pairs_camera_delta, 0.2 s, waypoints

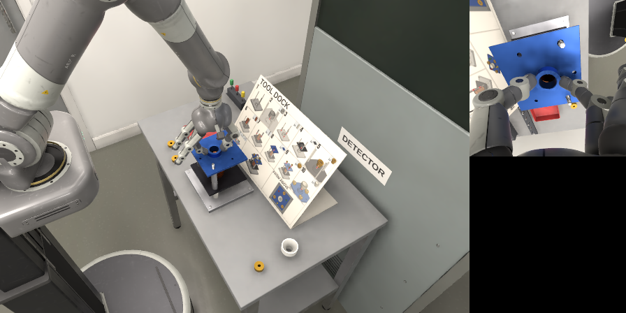R -63 -27 1075, 0 66 75, -97 19 -16, 35, tips 0 -30 175, 30 114 166, 0 28 177, -30 114 166. Base. Camera 1792, -1 -66 -75

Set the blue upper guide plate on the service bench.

position x=+0 y=-13 z=-14 rotation rx=+0.0 ry=+0.1 rz=+0.0 grip=-15 thumb thumb_x=+0 thumb_y=+35 thumb_z=-15 index index_x=+0 index_y=-8 index_z=+5 middle middle_x=+0 middle_y=-52 middle_z=-28 ring ring_x=+0 ring_y=-8 ring_z=+5 | base forward=+0 left=+0 turn_left=+0.0
